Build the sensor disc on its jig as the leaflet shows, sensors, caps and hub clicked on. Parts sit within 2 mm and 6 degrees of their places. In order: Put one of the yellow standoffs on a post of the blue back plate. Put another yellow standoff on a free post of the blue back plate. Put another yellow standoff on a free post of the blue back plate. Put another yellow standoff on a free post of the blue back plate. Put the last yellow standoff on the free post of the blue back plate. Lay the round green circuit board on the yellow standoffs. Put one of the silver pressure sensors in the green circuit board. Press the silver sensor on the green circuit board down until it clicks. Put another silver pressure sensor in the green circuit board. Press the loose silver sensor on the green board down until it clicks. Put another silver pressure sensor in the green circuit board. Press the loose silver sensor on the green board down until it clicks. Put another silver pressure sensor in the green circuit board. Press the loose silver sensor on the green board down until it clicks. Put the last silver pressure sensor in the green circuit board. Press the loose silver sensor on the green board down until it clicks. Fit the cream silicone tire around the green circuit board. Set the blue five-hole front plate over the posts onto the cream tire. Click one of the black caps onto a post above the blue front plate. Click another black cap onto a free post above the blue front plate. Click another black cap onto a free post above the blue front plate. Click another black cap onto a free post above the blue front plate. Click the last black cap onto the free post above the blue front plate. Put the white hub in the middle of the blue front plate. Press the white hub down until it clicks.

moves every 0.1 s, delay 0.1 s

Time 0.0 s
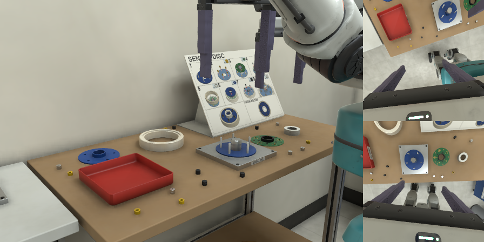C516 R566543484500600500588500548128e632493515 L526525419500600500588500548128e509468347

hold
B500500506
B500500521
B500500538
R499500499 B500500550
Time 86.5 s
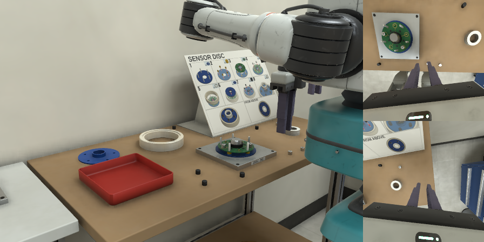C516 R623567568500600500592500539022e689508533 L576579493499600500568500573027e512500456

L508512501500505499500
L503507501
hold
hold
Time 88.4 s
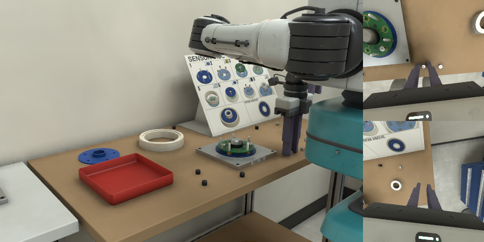C516 R623567568500600500592500539022e689508533 L581597493500600500574500567027e516510460

hold
hold
L500496500
L500490500
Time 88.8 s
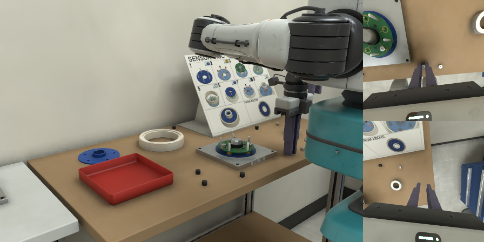C516 R623567568500600500592500539022e689508533 L581597493500600500574500567012e516510460

L499482500
L498472500
L491469501
L478472504
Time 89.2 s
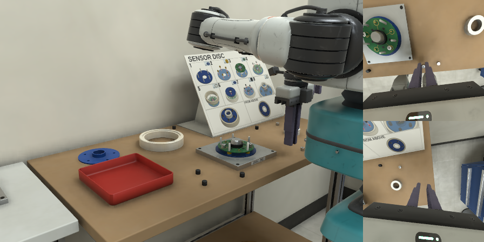C516 R623567568500600500592500539022e689508533 L580587493500600500575500567012e515506459

L466481506
L457490507
L452497508
L450499508
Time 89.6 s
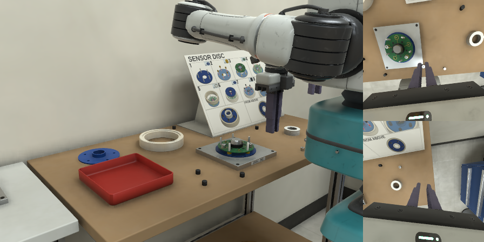C516 R623567568500600500592500539022e689508533 L564580496501600500575499567012e506502452

L451500508
L451501509
L456502508
L464504506
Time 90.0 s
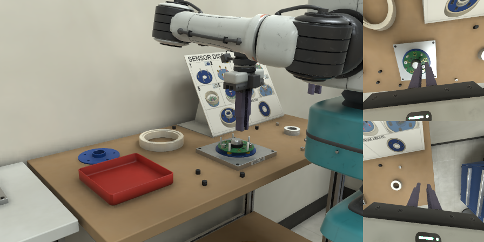C516 R623567568500600500592500539022e689508533 L545580499501600500575500567012e496502443

L475505504
L487504502
L495502501
hold
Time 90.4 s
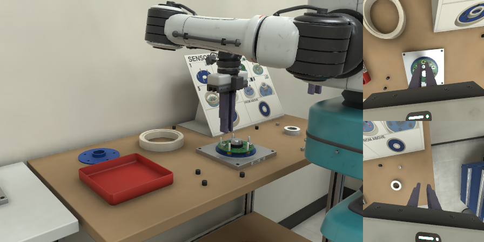C516 R623567568500600500592500539022e689508533 L534582501500600500575500567012e492504439

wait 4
L501500500
hold
hold
hold
L500502500
L500505500
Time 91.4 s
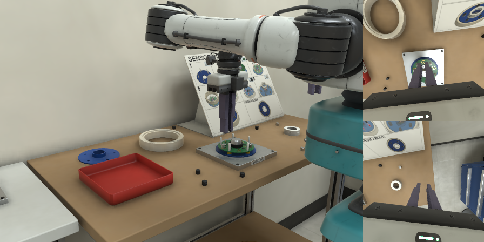C516 R623567568500600500592500539022e689508533 L534582501500600500574500567012e492504439

L500512500
L500517500
L500514500
L500508500
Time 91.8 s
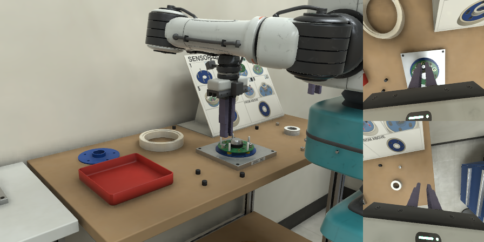C516 R623567568500600500592500539022e689508533 L534586501500600500575500567012e493506440

L500505500
L500505500
hold
hold
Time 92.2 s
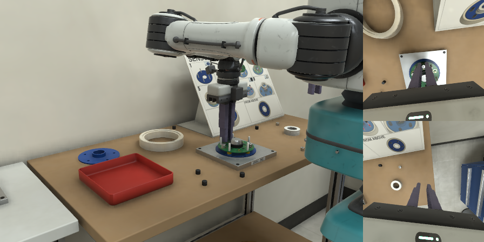C516 R623567568500600500592500539022e689508533 L534589501500600500574500567012e493508440

hold
L500500500500500500510
hold
hold
hold
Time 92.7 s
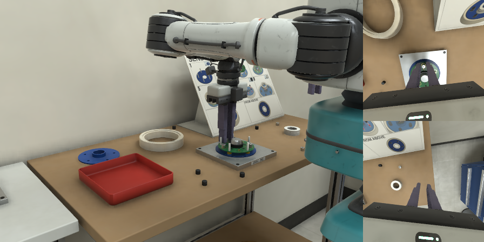C516 R623567568500600500592500539022e689508533 L534590501500600500574500567022e493508440

L500497500
L500491500e501491501
L500489500e499490498
L500493499
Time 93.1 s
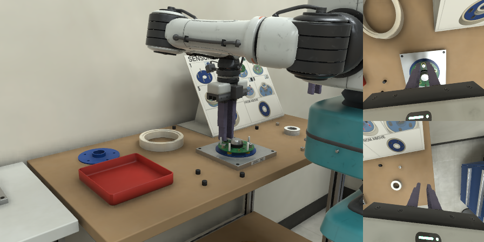C516 R623567568500600500592500539022e689508533 L534588501500600500574500567022e493506440

hold
hold
L500500500500500500478
hold
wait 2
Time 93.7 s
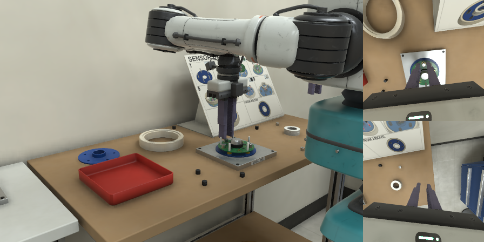C516 R623567568500600500592500539022e689508533 L534586501500600500574500567022e493505440

hold
hold
hold
L500502500
L500505500
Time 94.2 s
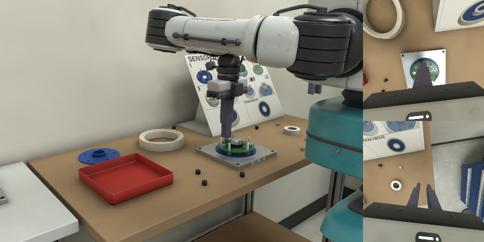C516 R623567568500600500592500539022e689508533 L534586501500600500574500567000e493505440

hold
L500502500
hold
hold
L500504500
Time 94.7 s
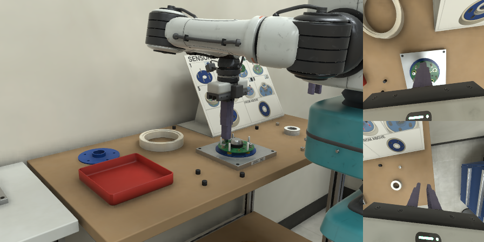C516 R623567568500600500592500539022e689508533 L534587501500600500574500567000e493506440

L500508500
L500510500
L500512500
L500512500
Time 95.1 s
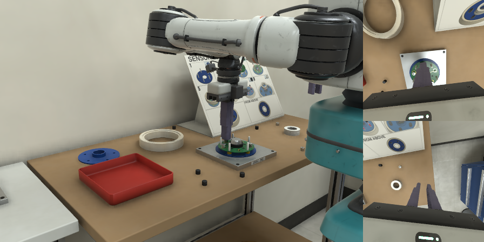C516 R623567568500600500592500539022e689508533 L534588501500600501574500567000e493506440

hold
hold
R496502494 L501506500
R492504486500501500505 L500498500
R487507474500503500500 L499485499
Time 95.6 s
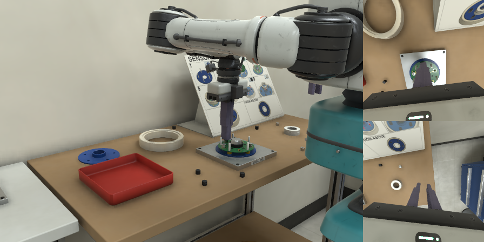C516 R623567566500600500592500539022e689508533 L534588501500600500574500567000e493506440

R483509462500504500500 L496473498
R481511454500504500500 L486475492500499500500
R479512452499504500500 L474483485
R478512452499504500500 L463491480500499500500
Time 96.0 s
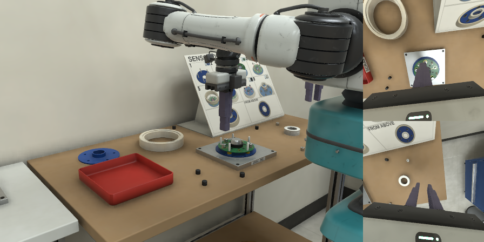C516 R616571552500600501594500534027e689509533 L531579500500600500574500567000e491502437

R478512451499504500500 L457496477500499500500
R478513451499504500500 L456498476500498500500
R478512452499504500500 L456496476
R478509452499504500500e465503514 L456493476499498500500
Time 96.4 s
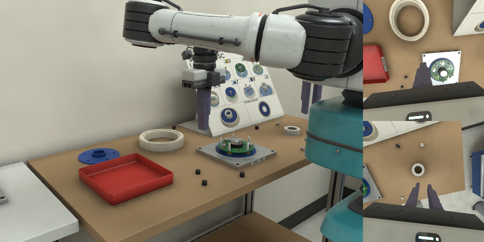C516 R606577530500600501596500528027e681511538 L513577490500600501573499569000e482501422

R478507451499505500500e459501514 L457491476
R480507453500505501500 L457491476500498501500e493496468
R482508458500504501500 L456491477e495495470
R487510471 L456490477500499500500
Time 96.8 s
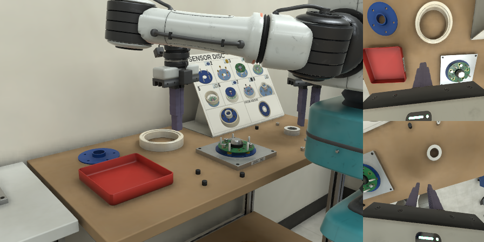C516 R596580509500600501598499521027e663512544 L494573480500600500571500571000e478500407

R493511484499501500500 L457490477499498500500
R497507493 L460491478
L464492481500499501500
L473494485
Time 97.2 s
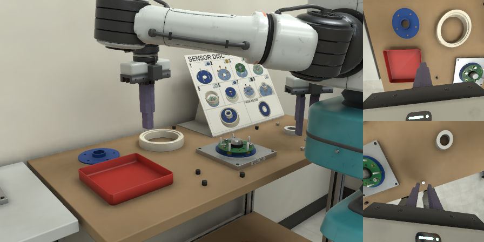C516 R593584501500600501598500519027e653514545 L476569470500600500570499572000e476500395

L483496491
L492498496499499500500
hold
hold
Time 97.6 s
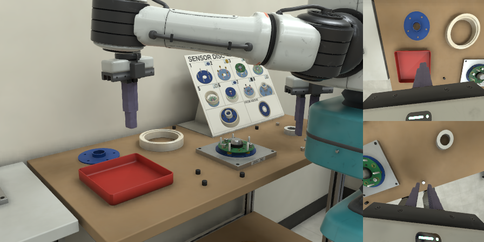C516 R593584501500600500598500519027e653514545 L467567466500600500569500573000e476500391

hold
R500509500
R500519501
R500524500
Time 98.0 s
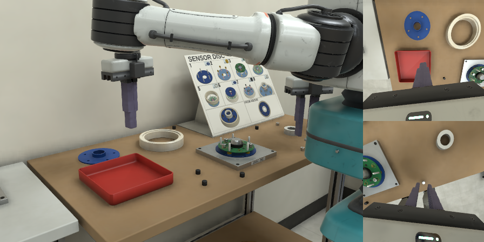C516 R592584501500600500598500519027e653515545 L467567466500600500568500573000e476500391

R500523500
R500518500
R500512500
R500506500
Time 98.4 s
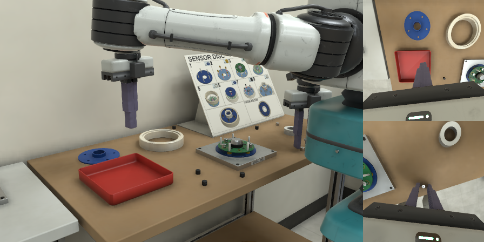C516 R593595501500600500598500519027e653520544 L467567466500600500569500573000e476500391

hold
hold
R500500500500500500473
hold
hold
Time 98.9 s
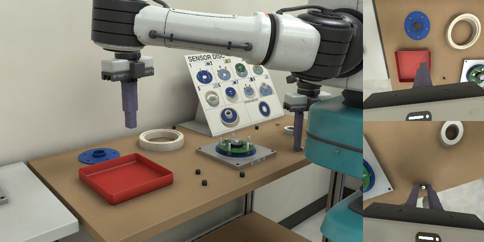C516 R593597501500600500598500519027e653521544 L467567466500600500569500573000e476500391

hold
hold
hold
R500498500
R500492500
